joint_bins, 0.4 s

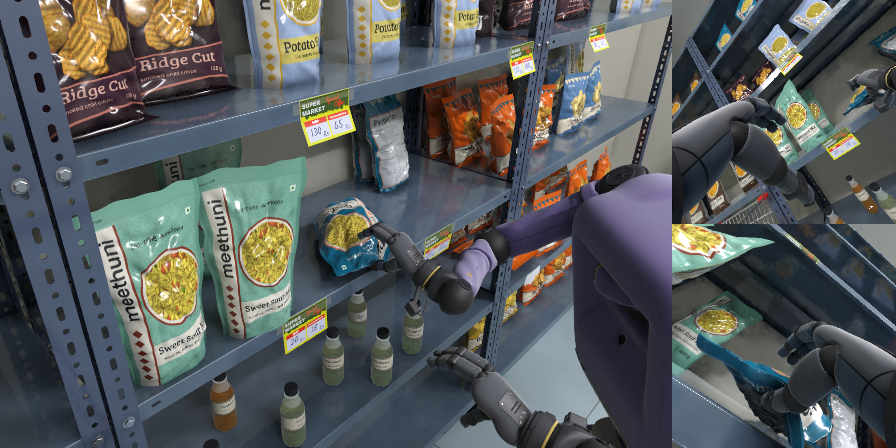R joints 67 18 -68 93 -58 -98 76, 665 -179 980, 77 -59 -25, 20 -16 97, 51, tips 17 6 106, 26 73 106, 7 73 106. L joints 52 71 -48 121 -57 -5 132, 565 219 974, 63 -56 -53, -42 33 -85, 83, tips 17 11 104, 26 -92 107, 7 -92 107. Torso joints 218. Camera 732 795 1547, 0 -89 -46, -100 0 -1

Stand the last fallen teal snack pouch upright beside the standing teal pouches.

129 129 131 128 131 129 127 151 127 129 128 128 128 128 128 128 128 128 128 128 128 128 128 128 255 128 128 128 128 128 128 128 128 128 128
